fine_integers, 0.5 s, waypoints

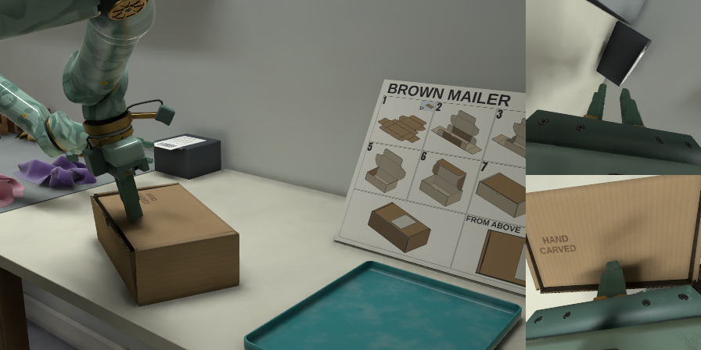R 474 -2 874, 21 2 -98, 9 -100 0, 0. L 626 395 857, 92 20 -33, 25 35 90, 24. Base. Camera 219 -890 1196, 46 84 -28, 88 -47 0
47427,-238,87380,-31114,-1403,-3354,0,62565,39544,85701,10382,17548,9795,2414,0,0,0

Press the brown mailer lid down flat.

47455,-232,87293,-31113,-1403,-3350,0,62228,41975,87352,11169,16578,13518,2414,1,-8,0
